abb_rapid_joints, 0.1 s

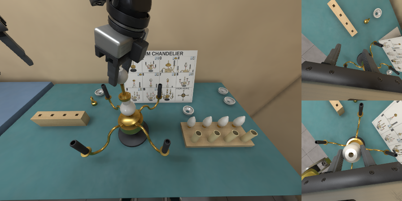R joints 154 3 -126 102 -21 44 172, 363 86 322, 15 35 -92, 92 -40 0, 44. L joints 140 73 -106 112 -75 109 -101, 364 352 355, 20 8 -98, 64 -77 7, 56. Torso joints 360. Base. Head 0 46. Camera 121 0 474, 70 0 -72, 0 -100 0
T_ROB_R: MoveAbsJ [153.7,2.6,-126.3,101.7,-21.2,43.6,172.1], vmax, fine, tool0;
T_ROB_R: g_MoveTo 44.4;
T_ROB_L: MoveAbsJ [140.4,72.7,-105.5,112.4,-74.8,108.7,-100.7], vmax, fine, tool0;
T_ROB_L: g_MoveTo 55.9;
Set_torso [360.0];
Set_base [0.0,0.0,0.0];
Set_head [-0.1,45.8];

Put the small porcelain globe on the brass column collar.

T_ROB_R: MoveAbsJ [153.5,2.4,-126.6,102.2,-21.4,42.8,172.2], vmax, fine, tool0;
T_ROB_R: g_MoveTo 34.4;
Set_base [-0.2,0.0,0.0];
Set_head [0.0,45.7];
